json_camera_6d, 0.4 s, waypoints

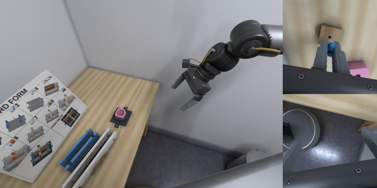R 159 10 559, -50 62 61, -14 -75 65, 110. L -738 668 236, -1 66 75, 83 42 -37, 10. Base. Head -14 49. Camera 682, 0 -66 -75
{"right": {"position": [0.159, 0.010, 0.559], "rotation": [-0.857, -0.237, -0.459, -0.142, -0.746, 0.650], "gripper": 0.110}, "left": {"position": [-0.738, 0.668, 0.236], "rotation": [0.559, -0.618, 0.553, 0.829, 0.421, -0.368], "gripper": 0.010}, "base": [0.000, 0.000, 0.000], "head": [-0.251, 0.852]}

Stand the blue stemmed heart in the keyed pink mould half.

{"right": {"position": [0.159, 0.011, 0.559], "rotation": [-0.856, -0.237, -0.459, -0.142, -0.746, 0.650], "gripper": 0.110}, "left": {"position": [-0.738, 0.663, 0.231], "rotation": [0.560, -0.618, 0.552, 0.829, 0.422, -0.367], "gripper": 0.000}, "base": [0.000, 0.000, 0.000], "head": [-0.249, 0.851]}
